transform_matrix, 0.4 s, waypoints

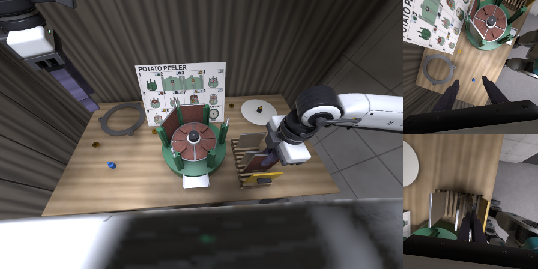R 318 -234 156, 0 0 -100, -100 -2 0, 7. L 451 293 345, 0 0 -100, -86 -51 0, 70. Base. Head -3 56. Camera 141 -4 599, 56 -3 -83, -5 -100 0
right matrix: 0.015 -1.000 0.001 0.318 -1.000 -0.015 -0.001 -0.234 0.001 -0.001 -1.000 0.156; gripper: 0.007
left matrix: 0.512 -0.859 0.001 0.451 -0.859 -0.512 0.002 0.293 -0.002 -0.002 -1.000 0.345; gripper: 0.070
base: 0.000 0.000 0.000
head: -0.052 0.977

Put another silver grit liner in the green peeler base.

right matrix: 0.003 -1.000 0.002 0.319 -1.000 -0.003 0.000 -0.232 0.000 -0.002 -1.000 0.314; gripper: 0.000
head: -0.050 0.976
